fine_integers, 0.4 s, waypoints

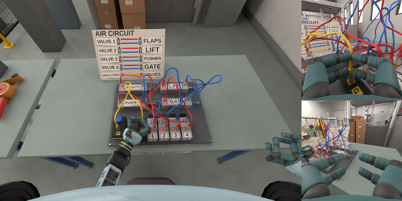R 283 -427 1057, 89 45 -9, 45 -89 0, 26, tips 19 -21 109, 19 21 109, -19 21 109, -19 -21 109. L 417 33 929, 88 -48 5, -47 -88 -4, 0, tips 19 7 108, 19 -8 109, -19 -12 108, -19 9 106. Base. Head 0 57. Camera 118 -3 1541, 54 0 -84, 0 -100 0
28266,-42702,105696,-20600,-4850,-18723,2576,1860,-2113,10905,1857,2082,10918,-1857,2146,10918,-1857,-2131,10913,41689,3260,92855,18925,-5250,20175,0,1857,697,10844,1857,-787,10883,-1857,-1211,10775,-1857,886,10607,0,0,0,0,9966

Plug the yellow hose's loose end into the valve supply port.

28337,-42686,105722,-20611,-4841,-18702,2562,1859,-2115,10901,1857,2014,10884,-1857,2130,10907,-1857,-2139,10914,41685,3359,92075,18916,-5254,20189,0,1857,-187,10177,1857,545,9796,-1857,-59,9902,-1857,-34,9967,7,7,1,-22,9956
